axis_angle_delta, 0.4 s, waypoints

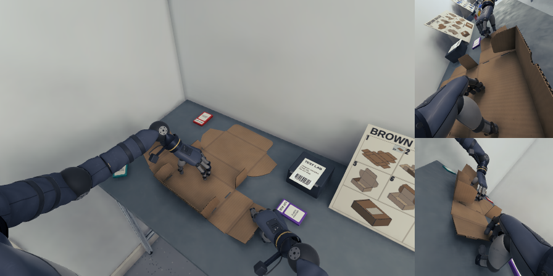R 508 -171 860, 26 31 -91, 57 71 41, 14, tips 17 26 107, 17 67 108, 6 44 74, -9 40 66, -21 39 59. L 604 122 866, 2 -1 -100, -19 98 -1, 83, tips 15 4 124, 21 -94 126, 4 -95 125, -13 -97 121, -27 -96 107. Base. Camera 112 -276 1655, 61 39 -69, 47 -88 -9

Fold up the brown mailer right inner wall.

right position: 0.6 2.4 0.1; rotation: -0.59 0.81 0.02 3.3; gripper: 1.4; thumb: 0.1 0.0 0.0; index: 0.0 0.0 0.0; middle: 0.0 0.0 0.0; ring: 0.0 0.0 0.0; little: 0.0 0.0 0.0
left position: -0.2 0.3 -2.1; rotation: 0.51 0.86 -0.03 1.1; gripper: 8.2; thumb: 0.0 -0.3 0.1; index: 0.0 -0.1 0.0; middle: 0.0 0.0 0.1; ring: 0.0 0.0 0.0; little: 0.0 -0.1 0.0
